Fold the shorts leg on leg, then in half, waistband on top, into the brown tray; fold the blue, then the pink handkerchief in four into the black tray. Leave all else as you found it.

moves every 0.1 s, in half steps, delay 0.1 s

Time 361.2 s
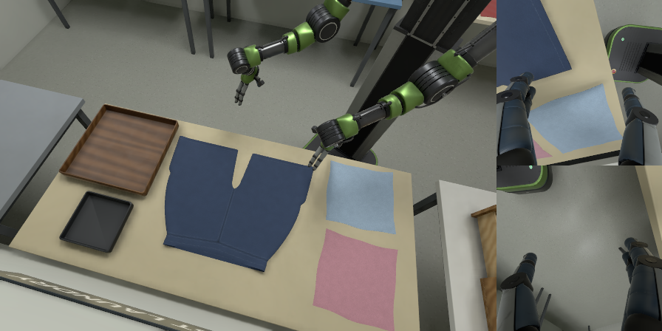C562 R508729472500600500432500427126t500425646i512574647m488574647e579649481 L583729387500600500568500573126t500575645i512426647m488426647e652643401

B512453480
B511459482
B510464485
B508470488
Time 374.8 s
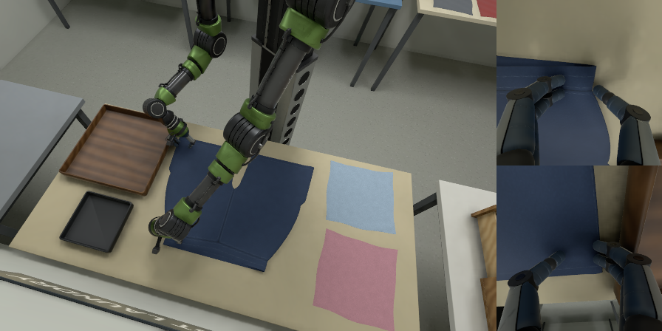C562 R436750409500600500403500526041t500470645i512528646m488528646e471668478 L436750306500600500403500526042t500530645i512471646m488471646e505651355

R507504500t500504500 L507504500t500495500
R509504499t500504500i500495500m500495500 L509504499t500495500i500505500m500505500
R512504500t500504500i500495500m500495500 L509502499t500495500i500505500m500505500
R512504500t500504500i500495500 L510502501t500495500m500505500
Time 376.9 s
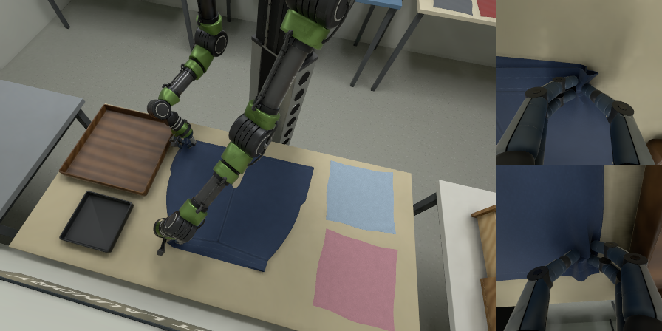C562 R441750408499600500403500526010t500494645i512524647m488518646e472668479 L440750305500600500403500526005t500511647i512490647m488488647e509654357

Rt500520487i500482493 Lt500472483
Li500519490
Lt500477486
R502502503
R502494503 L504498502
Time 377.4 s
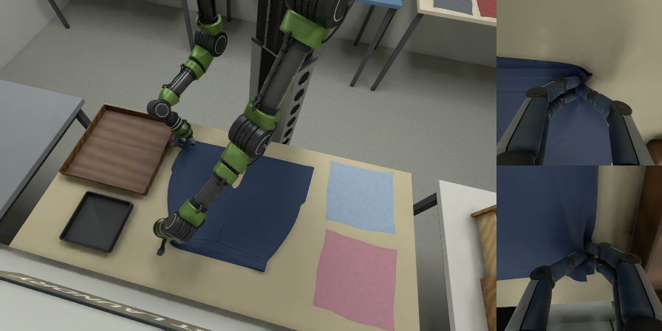C562 R440750408500600500403500526000t500500641i512514644m488513645e472668479 L440750305500600500403500526000t500505643i512492645m488491646e509654357

R502486503 L504496502
R504472502498500501500 L506492501498500501500
R506458501 L506486501
R509444499496500501500 L506480501
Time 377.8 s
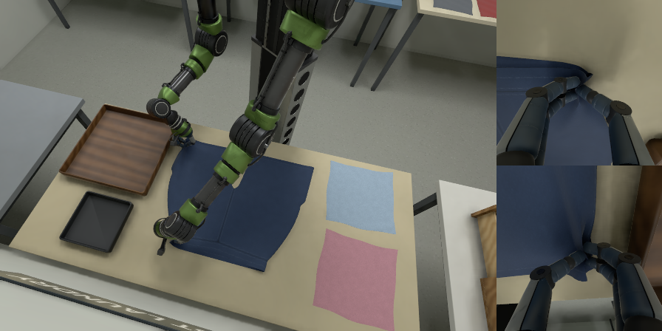C562 R441748408500600499403500526000t500501641i512514644m488513645e472668480 L440749305500600500403500526000t500505643i512492645m488491646e509654357

R512434497494500502500 L508476502
R518428495494498502500i500486495 L508474502
R523426495494500502500 L508472502
R524424493494500502500 L508472502
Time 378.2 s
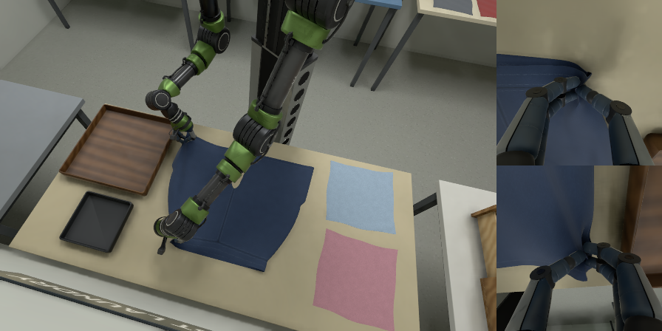C562 R443737407499600496403500526000t500501641i512514644m488513645e474668483 L441746305499600499403500526000t500505643i512492645m488491646e512656360

R527426494494500502500 L507472500
R532426494494500502500i500486494 L508474502
R535428491494500502500 L508474502
R539430491 L508474502
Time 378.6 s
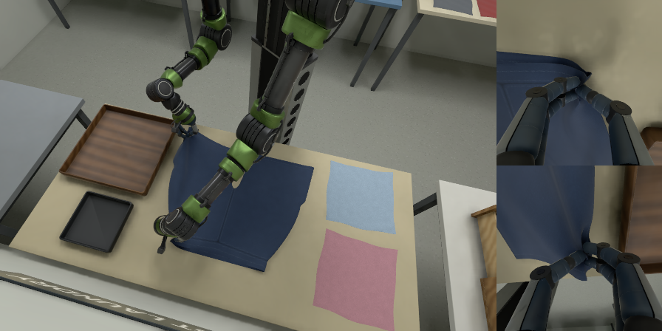C562 R447725406498600493403500526000t500501641i512513644m488513645e476667487 L442742305499600500403500526000t500505643i512492645m488491646e514658362

R541434490494500502500 L510472501
R546436489 L510474501
R547438488493500500500 L510474501
R552440488493500500500 L510474501
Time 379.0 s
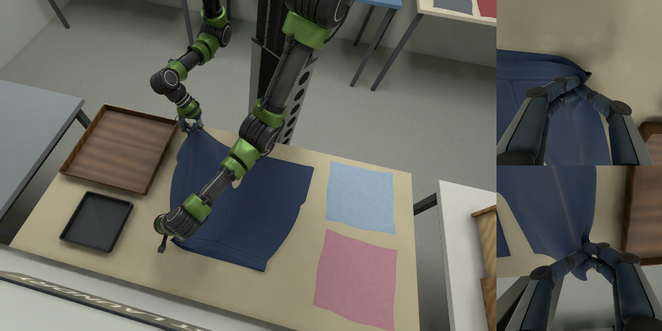C562 R454714403497599490403499526000t500501641i512513644m488513645e477667491 L443737305499600500403500526000t500505643i512492645m488491646e516659363

R553442486493500500500 L510474501
R555444485494500502500 L510476501
R555448485494500502500 L510476501
R553456486 L510478501
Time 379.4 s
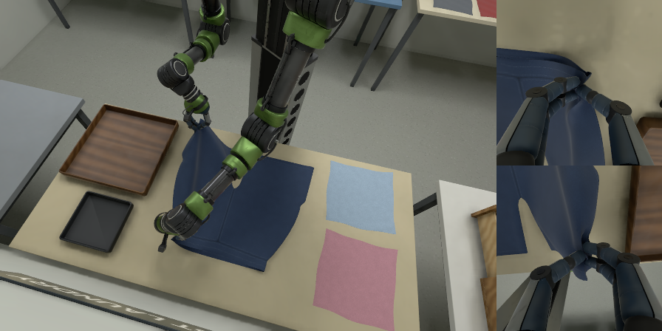C562 R462705401496599486403499526000t500501641i512513644m488513645e475666493 L445733305499600499403500526000t500505643i512492645m488491646e518660364

R547464488496500501500 L508482502
R538472492 L508486502
R530480495497500499500 L506488501
L503492501
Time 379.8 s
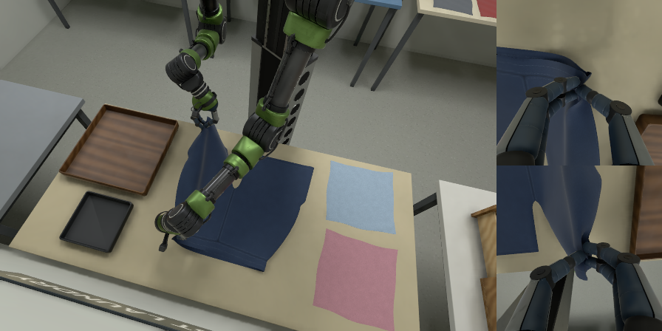C562 R469699399495599485403499526000t500501641i512513644m488513645e473666493 L446731305499600499403500526000t500505643i512492645m488491646e519661365

R510494501497500499500
hold
hold
hold
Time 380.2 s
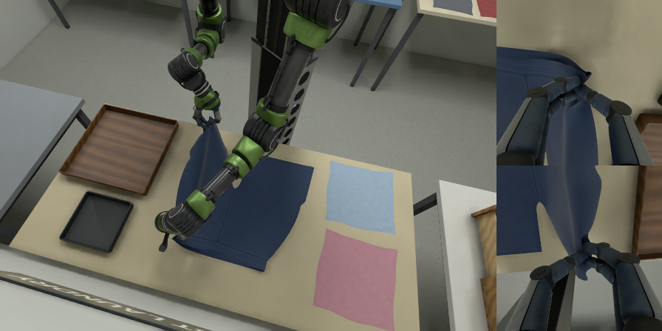C562 R471698398495598483403500526000t500501641i512513644m488513645e472666494 L446730305500600500403500526000t500505643i512492645m488491646e519661365

hold
R501498502
hold
hold
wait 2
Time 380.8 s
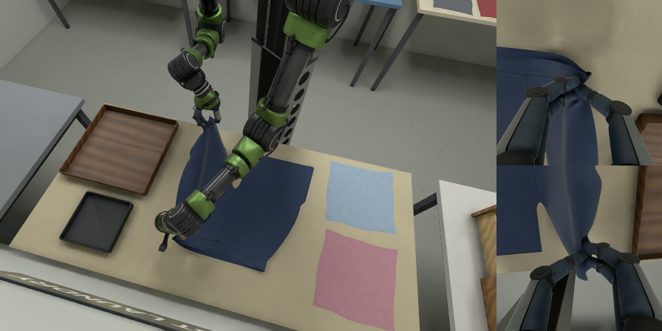C562 R471698398495598483403500526000t500501641i512513644m488513645e472666494 L446730305500600500403500526000t500505643i512492645m488491646e519661365

hold
hold
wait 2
B497504500
B491513500
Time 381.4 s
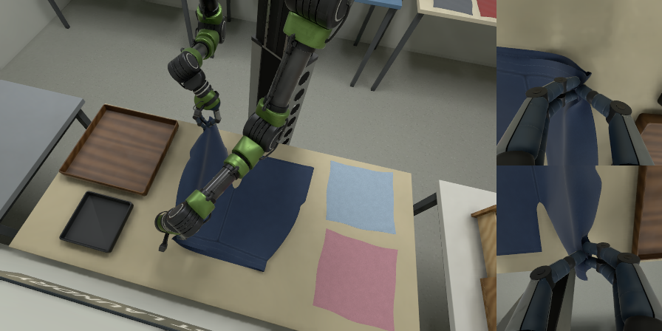C562 R471698398495598483403500526000t500501641i512513644m488513645e472666494 L446730305500600500403500526000t500505643i512492645m488491646e519661365

B484525500
B478535500
B473544500
B469550500
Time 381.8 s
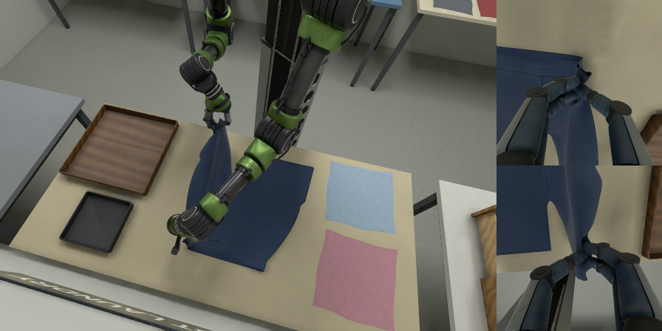C562 R484698395496598483403500526000t500501641i512513644m488513645e483666491 L459730302500600499403500526000t500505643i512492645m488491646e530661363

B466553500
B465554500
B467552500
B470548500
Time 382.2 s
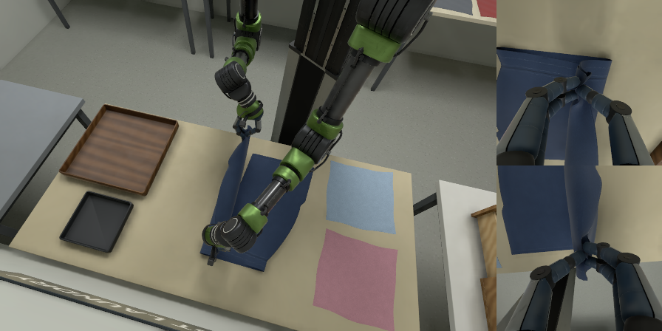C562 R511698387495598483403500526000t500501641i512513644m488513645e508666484 L486730294499600500403500526000t500505643i512492645m488491646e555661356

B473541500
B478533500
B485523500
B493513500
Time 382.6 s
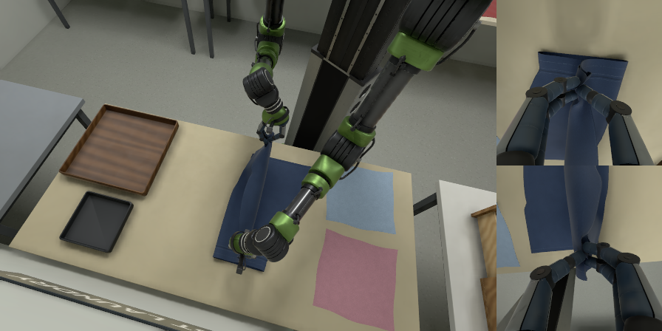C562 R530698382495598483403499526000t500501641i512513644m488513645e529666478 L505730289499600500403499526000t500505643i512492645m488491646e576661350

hold
hold
hold
hold
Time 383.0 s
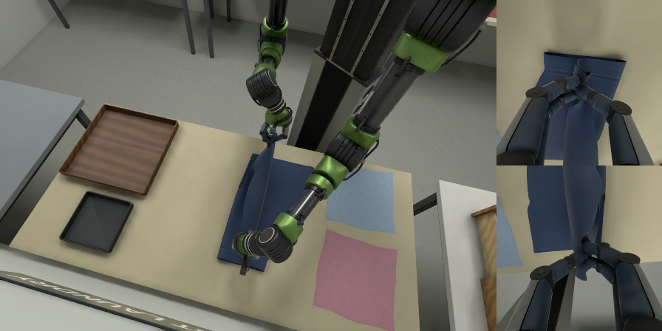C562 R531698382496598483403500526000t500501641i512513644m488513645e533666477 L506730288500600500403500526000t500505643i512492645m488491646e579661349

hold
hold
hold
hold
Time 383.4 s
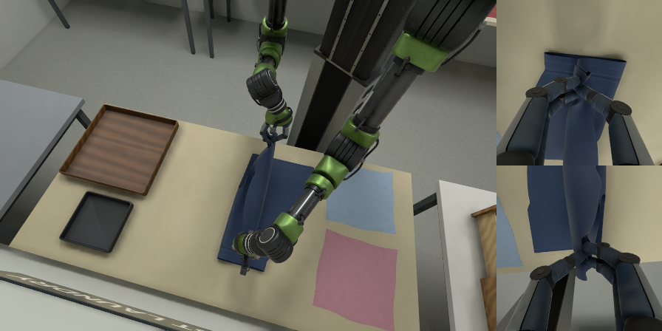C562 R532698382495598483403500526000t500501641i512513644m488513645e533666477 L507730288499600500403500526000t500505643i512492645m488491646e579661349

hold
hold
hold
hold
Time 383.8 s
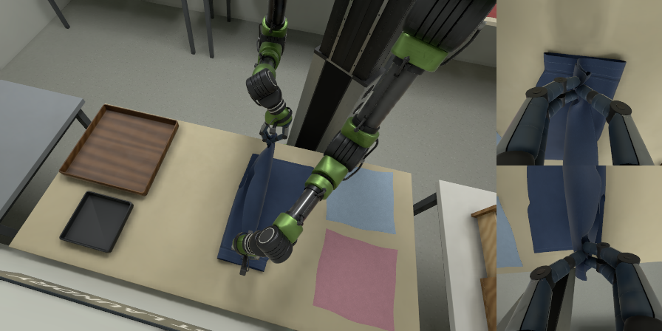C562 R531698382495598483403500526000t500501641i512513644m488513645e533666477 L506730288500600500403500526000t500505643i512492645m488491646e579661349

hold
hold
hold
hold
R504502499 L501498502501500502500
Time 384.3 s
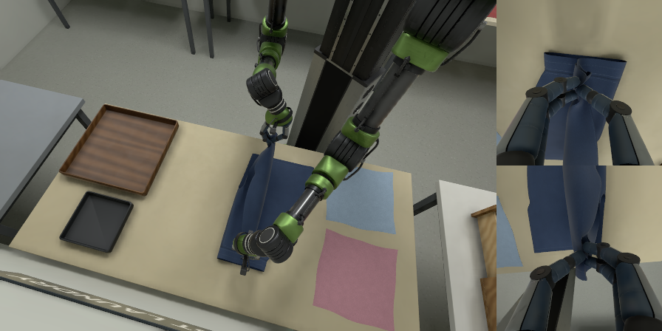C562 R531698382495598483403500526000t500501641i512513644m488513645e533666477 L507730288500600500403500526000t500505643i512492645m488491646e579661349

R509506499 L503500501502500503500
R515512497503500501500 L506502498503500508500
R521516496 L509506499503500512500
R527520494503500501500 L512508497504500517500
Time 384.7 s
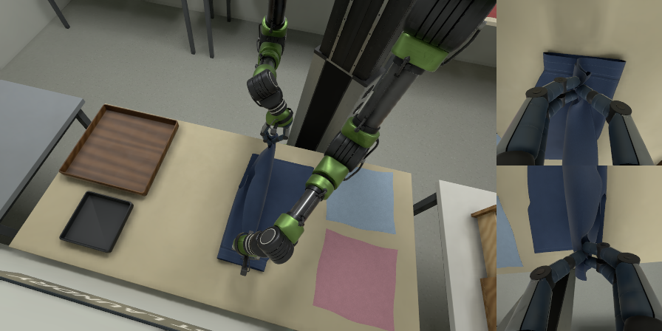C562 R532699381495599484403500526000t500501641i512513644m488513645e532666477 L507730288498600501403498526000t500505643i512492645m488491646e580661349

R532524494504502502500 L515512497505500523500
R538530492505502504500 L517514496508500526500
R541534490506502506500 L518516495508500531500
R541536490507502507500 L517518493508500533500
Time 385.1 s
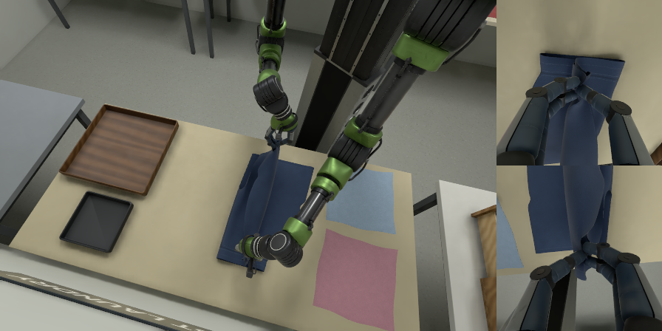C562 R537703380494599486404498527000t500501641i512513644m488513645e531666476 L508732287487599504404486526000t500505643i512492645m488491646e583662349

R541538490507502510500 L518520495509500535500
R541538490507502510500 L518522495509500535500
R541540490508500512500 L517524496510500534500
R539540491509500513500 L514522496509500532500
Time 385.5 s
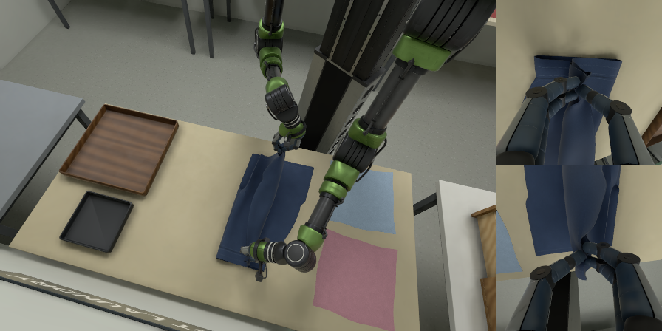C562 R543710378489599490404492527000t500501641i512513644m488513645e528667473 L511736286468595508409467525000t500504643i512492645m488491646e586662348

R541542492509502518500 L512522497508500531500
R539542494510502519500 L511520495507500529500
R539544494510502522500 L511520498505500526500
R536544493510502522500 L509518499505500523500
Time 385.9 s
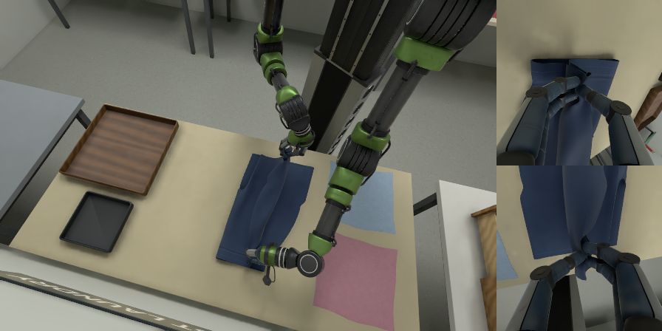C562 R550717376480598496406482527000t500501641i512513644m488513645e527668468 L512739286452587513416451523000t500504643i512493645m488491646e587661344

R537546495511502524500m500482492 L506516498506500520500
R536546496512502526500 L506514498507500517500
R534548494513502527500 L504510499504500514500
R533550495514502532500 L504506499502500511500
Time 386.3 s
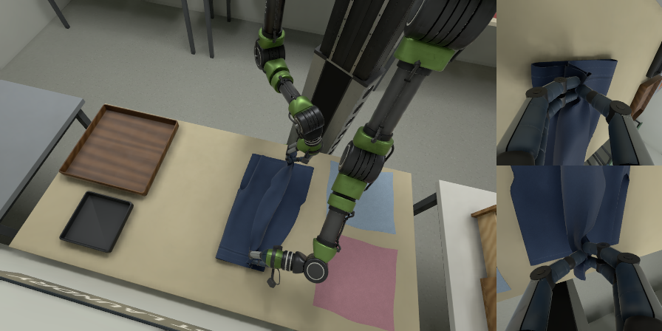C562 R555724375466594503409467527000t500501641i512513644m488513645e529668460 L513742285442580516423440521000t500504643i512493645m488491646e587658337

R531550496515502533500 L504504502
R532550498513502534500 L501502502501500504500
R531550499514502536500
R531548499514502536500 L499498503
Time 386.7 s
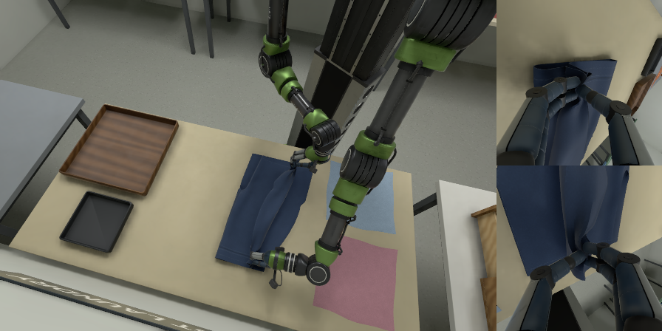C562 R560733374450586511418449524000t500501641i512513644m488513645e534668449 L514744285438577517426436520000t500504643i512493645m488491646e586655333

R526546500513500534500
R523540499511500531500
R520534501510500527500
R516526502509500521500
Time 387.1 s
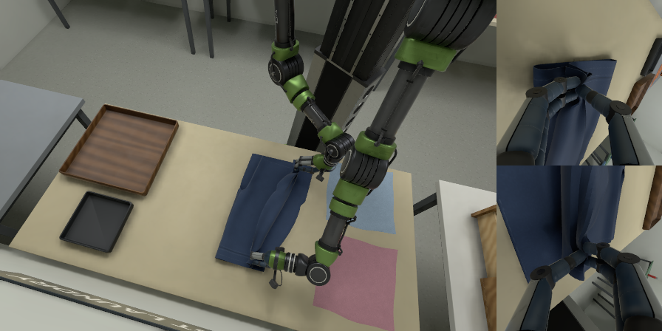C562 R564740374434573517430431520000t500501641i512513644m488513645e543665437 L514744285438577517426436520000t500504643i512493645m488491646e585655332

R511518502505500516500
R507510503
R504504502501500504500
hold
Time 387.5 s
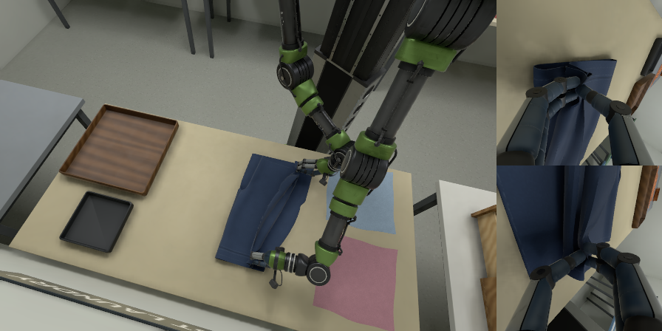C562 R566744374426565520438424517000t500501641i512513644m488513645e549662431 L514744285438577517426436520000t500504643i512493645m488491646e585655332

R499500503
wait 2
Rt500515491i500488496m500485494 Lt500481488i500515492m500517491
R502500503501500497500t500499498i500498499m500495498 Lt500497496i500503497m500504496
R502498503499500491500t500480503i500508502m500508501 L501496502498500494500t500515501i500488500m500490500
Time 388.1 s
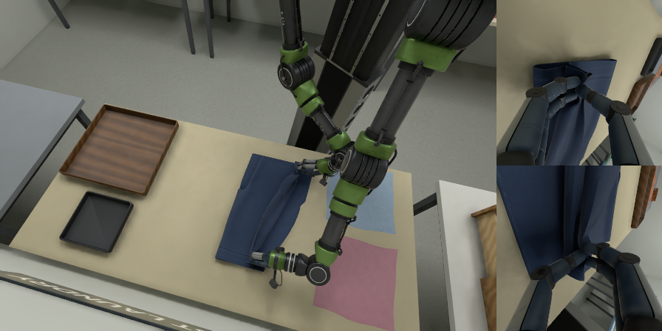C562 R566744374426564520438423517000t500501641i512513644m488513645e550661430 L514744285438577517426436520000t500504643i512493645m488491646e585655332

R504496502497500485500t500474504i500512503m500512502 L503496501497500488500t500521503i500483502m500485501
R504494502495500477500t500474503i500512502m500514502 L504496502495500482500t500523504i500482502m500483502
R506494501492500474500t500486502i500506501m500507501 L505496504493500478500t500512502i500490501m500490501
R507496500490500471500t500496500 L508494502492498477500t500503500i500497500m500497500
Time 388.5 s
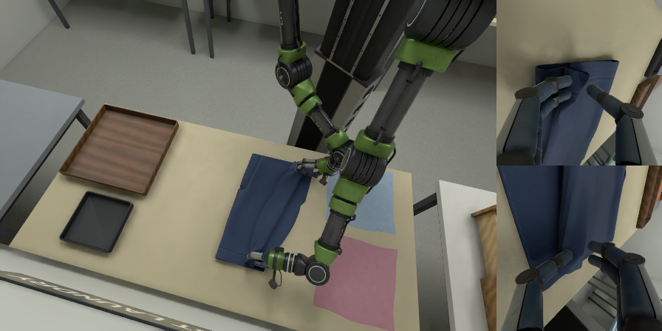C562 R566744373431569519433428518029t500477645i512523646m488522646e547663433 L514744285442580516423440521028t500523645i512478646m488478646e586657336

R509498499491500468500t500501500 L510494501492498474500
R513498498490500463500 L513496498490500471500
R518500498489500462500 L515498497491500468500
R519500497488500460500 L519500497491500468500
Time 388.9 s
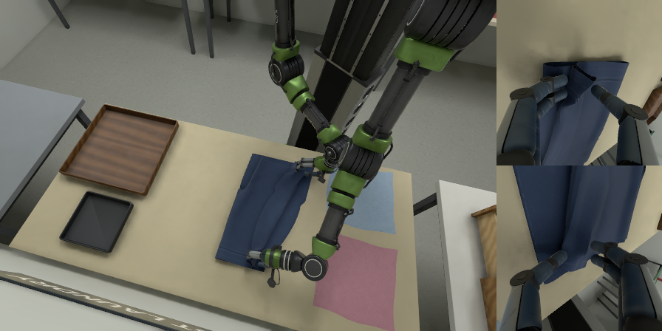C562 R568744373444582516421442521035t500473645i512525647m488525646e541665439 L516743284454588512415453523035t500527645i512475646m488475646e588660342

R524500496487500458500 L524498496491498468500
R526498495488500460500 L526498495491500468500
R530498495489500462500 L528498496492500469500
R532496494491500468500 L530496495492500474500
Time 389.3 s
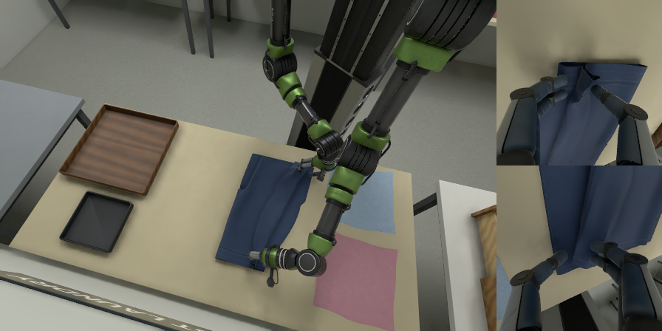C562 R572744372464593510410463524035t500473645i512525647m488525646e536667445 L520744283471595508408470525034t500526645i512475646m488475646e588662346

R533496492493500471500 L530496495493500478500
R533496492493500478500 L530494495493500483500
R532494494496500483500 L532492494496500486500
R532490494497500488500 L532488494498500489500
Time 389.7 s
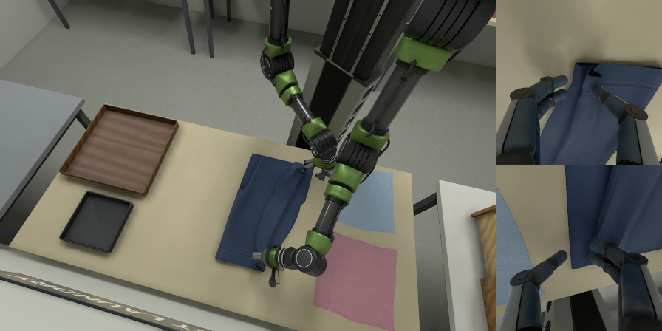C562 R578744370481598506405480525035t500473645i512525647m488525646e535667447 L525744282484599504405484526034t500526645i512475646m488475646e588662348

R532486494498500489500 L530486495499500491500
R532482494 L528480496
R530476495 L526476495
R526470495 L523470495499500498500
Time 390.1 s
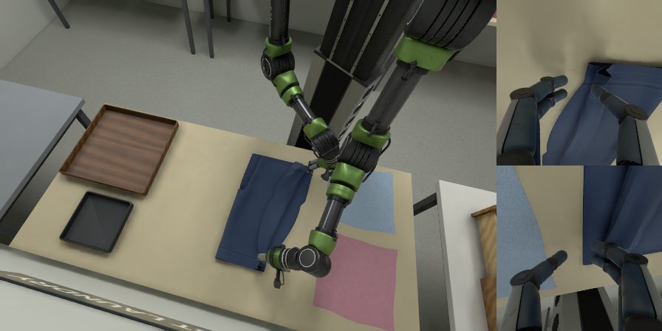C562 R583742369487599504404486526035t500473645i512525647m488525646e535667446 L530742281489599503404489526034t500526645i512475646m488475646e589663349

R519468497 L518468498
R513474498 L512474500
hold
hold
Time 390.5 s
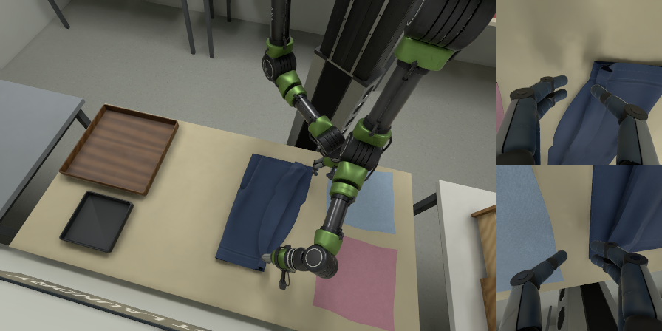C562 R587737368487599504404487526035t500473645i512525647m488525646e536667445 L533737280490599503404489526034t500526645i512475646m488475646e591664350

hold
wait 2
R495500503499500498500t500492500i500508500m500508500 Lt500508500i500492500m500492500
R487500502498500497500 L501498504
R474500500496500491500t500494500m500507500 L500498507499500498500t500506500
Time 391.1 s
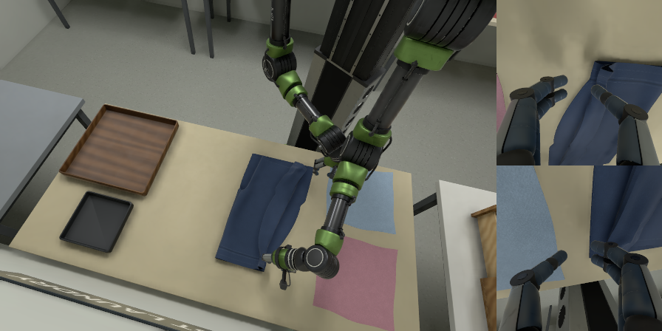C562 R587737368487599504404487526038t500472645i512526647m488526647e536667445 L533737280490599503404490526037t500528645i512473646m488473646e591664350

R458498499496500486500 L496498512498500497500
R438498497494500480500 L489498527496500491500
R421500497492500477500 L478498543495500482500
R410500497491500472500 L472498559493500476500
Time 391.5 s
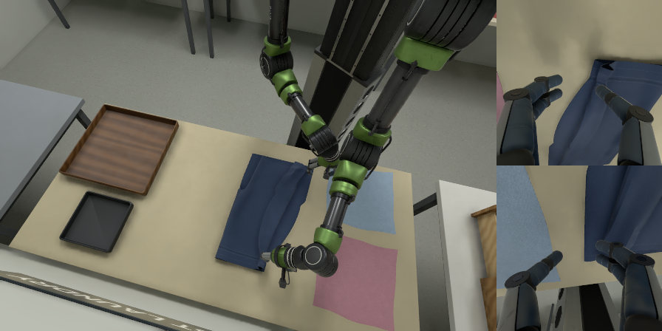C562 R582737367494600502404494526050t500466645i512533647m488533647e533668449 L533737281492600502404492526050t500534645i512467646m488467646e591664352

R402500497491502472500 L469498569493500471500
R402500497491502472500 L466498572491500472500
R406500495491500472500 L466498572492500469500
R410500495491500472500 L467498570491500472500
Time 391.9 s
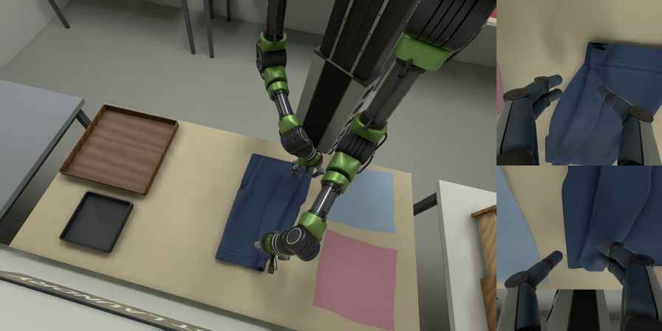C562 R567737366510599498404510526050t500466645i512533647m488533647e530668456 L528737291507600498404507526050t500534645i512467646m488467646e590665357

R416500496491500475500 L467498567491500472500
R426504496493500478500 L471502562493500476500
R434510498493500483500 L474506555495500477500
R446514497495500484500 L480512546495500482500
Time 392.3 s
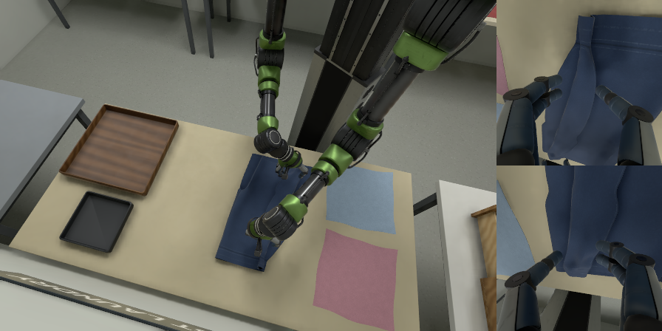C562 R553737365525597493407526525050t500466645i512533647m488533647e529668457 L523737301523597493406524525050t500534645i512467646m488467646e588666361

R458520499497500488500 L484518537496500486500
R473524499497500492500 L490524525498500489500
R486526500 L494528516
R494526502 L497528509
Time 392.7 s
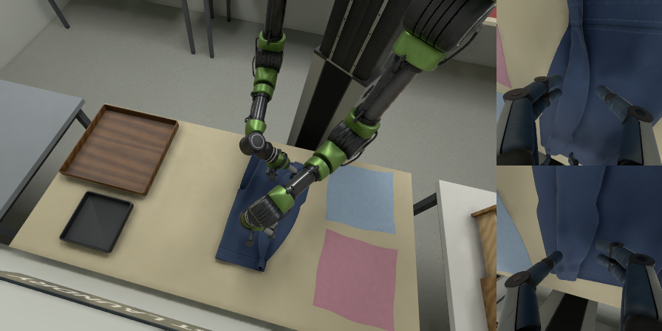C562 R545740364533594491409534525050t500466645i512533647m488533647e528668455 L521739308532594491409533525050t500534645i512467646m488467646e585665362

R498524501 L499526506
R500520500 L502522503
R500516500 L501516502
L501510502
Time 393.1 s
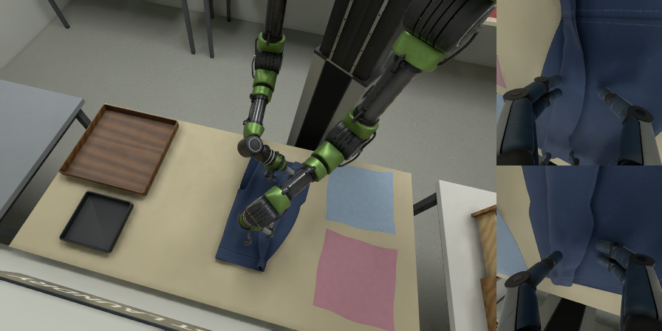C562 R544744364533594490409534524050t500466645i512533647m488533647e528668453 L520744309533594491409534525050t500534645i512467646m488467646e584665361

hold
hold
hold
R507500500 L507500500
R513498498502500499500 L513500498497500499500
